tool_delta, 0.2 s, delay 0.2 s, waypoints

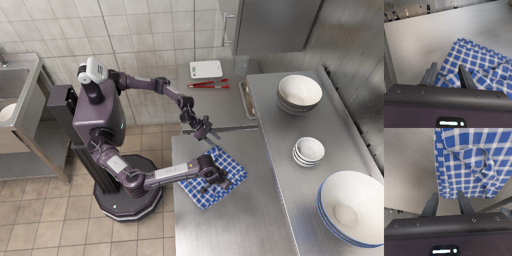R 136 1199 555, 30 90 30, -70 -1 71, 40. L 111 1212 790, 73 57 -38, -45 -1 -89, 44. Camera 2172, -1 81 59, 100 2 0

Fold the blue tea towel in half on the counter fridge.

R510448499501500499500 L517536598504502499500
